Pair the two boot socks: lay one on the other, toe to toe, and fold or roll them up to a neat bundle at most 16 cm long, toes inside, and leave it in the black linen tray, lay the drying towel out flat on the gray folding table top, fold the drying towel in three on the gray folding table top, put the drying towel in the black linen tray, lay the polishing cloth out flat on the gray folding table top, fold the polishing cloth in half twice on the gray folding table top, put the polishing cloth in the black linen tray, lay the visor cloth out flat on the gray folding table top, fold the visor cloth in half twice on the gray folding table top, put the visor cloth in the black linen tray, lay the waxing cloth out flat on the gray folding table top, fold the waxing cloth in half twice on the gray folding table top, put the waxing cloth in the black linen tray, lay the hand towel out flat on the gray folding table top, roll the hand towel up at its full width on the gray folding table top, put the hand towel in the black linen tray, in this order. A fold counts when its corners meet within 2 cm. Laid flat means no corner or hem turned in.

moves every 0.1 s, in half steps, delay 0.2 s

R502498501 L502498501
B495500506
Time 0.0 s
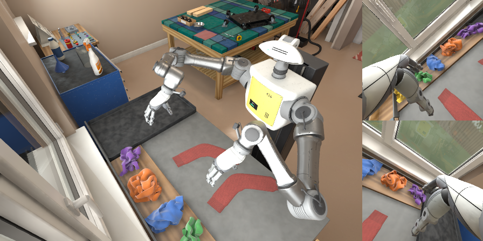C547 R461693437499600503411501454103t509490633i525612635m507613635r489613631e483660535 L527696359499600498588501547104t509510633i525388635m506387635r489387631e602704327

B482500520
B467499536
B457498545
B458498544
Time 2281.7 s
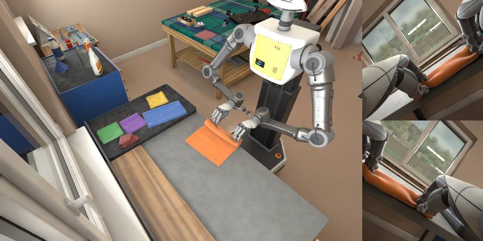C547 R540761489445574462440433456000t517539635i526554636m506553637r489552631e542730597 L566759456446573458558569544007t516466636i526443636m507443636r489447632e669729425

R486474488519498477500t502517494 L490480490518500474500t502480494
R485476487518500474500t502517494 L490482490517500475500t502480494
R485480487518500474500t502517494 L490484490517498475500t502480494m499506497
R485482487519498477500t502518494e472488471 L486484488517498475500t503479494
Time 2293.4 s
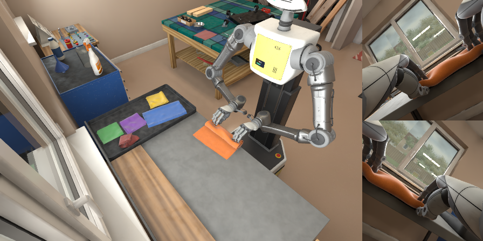C547 R542762487438566457447425461014t515533635i526563637m506563636r489561632e547733598 L568760454439564454551577539015t516467635i526436637m507435636r489436632e670729425

R500494500505500493500m500493499r500494500 L502496501505500493500i499504498m500508498r500505500
Ri500497499m500493499r500495500 L500496500m499508499r500505500
R499498502501500498500m500492499 Lt502489498i499507498m499503498r500507500
Rt502511498i500496499m500497498r500499499 Lt502484496i498509497m499504497
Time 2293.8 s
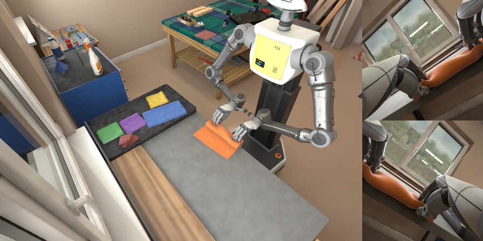C547 R542761487442571460443429458012t515531636i525562636m506558637r489554632e547733598 L568759454442569456555572542013t515468636i526439637m507440637r489441632e671728424

Rt502516496i499494498m500496497 Lt502480495i498511497m500504497
Rt503521494i498492497m499495496r500499500 Lt502481495
Rt502519495 Lt502482495
Rt502517495 L502500501501498498500t502482495i497511496m499506497r500504499
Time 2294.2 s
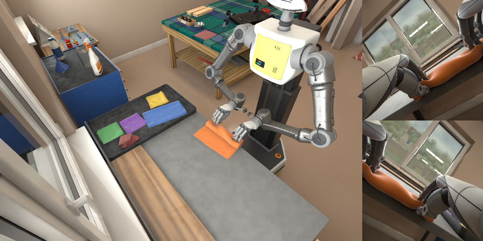C547 R541761487442571460443430457009t516534635i525560636m507558636r489553631e547733599 L568759454442569456555572541010t516466636i526440637m507440636r489445633e671728424

Rt502517495 Lt502482495
Rt502517495 L502500501500500500500t502482495
Rt502517495 Lt502482494
R502498501t502517495m500493497 L500498500t502481494i498511496r500503498
R500494500503500495500t502518495i499492498 L498494499503500495500t502480494m500506497
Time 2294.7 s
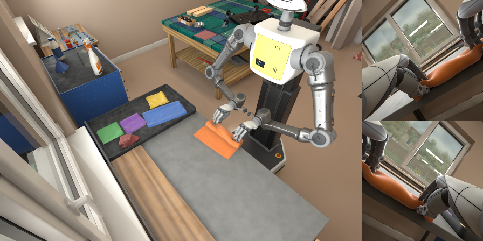C547 R542761488442571460443430457008t516535635i524560635m506558636r489552632e547733599 L568759454443570456555572542010t516466636i525440637m506440636r489446633e671729425

R497488498508500489500t502518495 L498488496508498489500t502480494e494496491
R492482494513500482500t502518495 L495484494513498482500t502480494
R490478490516500477500t502518495 L491480491516498477500t502480495
R488476489518500474500t502518494i499493497e481494482 L490478490518498474500t502480495
